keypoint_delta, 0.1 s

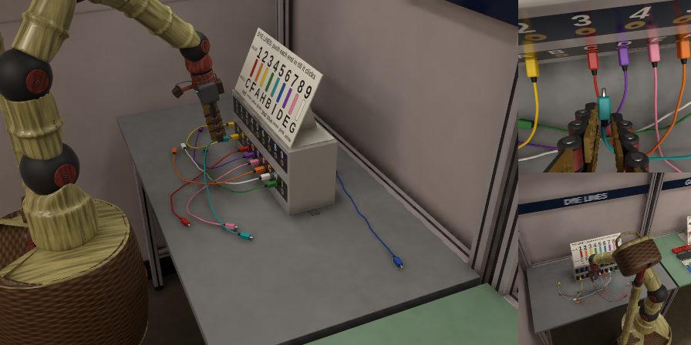R -142 761 1462, 17 99 3, 29 -2 -96, 13. Base. Camera 1737, -1 52 85, 100 3 0

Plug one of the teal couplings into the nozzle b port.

R503531542500499494496500519
